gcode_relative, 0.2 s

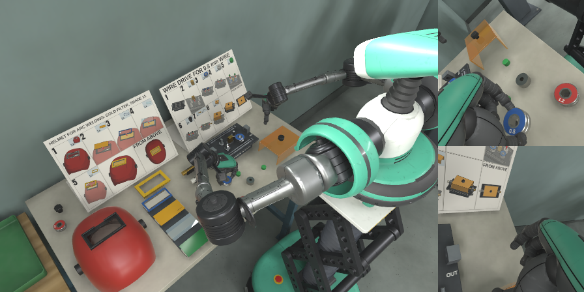R 465 -21 145, 1 1 -100, 79 -61 0, 41, tips 15 8 124, 14 85 125, 6 44 74, -10 40 66, -21 39 60. L 338 276 77, -1 0 -100, 0 100 0, 21, tips 15 -21 124, 15 -70 126, 7 -44 64, -10 -41 58, -21 -40 52. Base. Camera -219 730 1032, 55 -41 -73, -60 -80 0

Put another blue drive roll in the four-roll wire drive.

T1 G91 G1 X-3.9 Y-22.0 Z4.9
T2 G91 G1 X39.0 Y-31.2 Z14.1 A0.4 B-0.1 C1.9 S5.7
T2 M100 (middle) 0.0 -1.0 0.0
T2 M100 (ring) -1.0 -0.8 -1.4
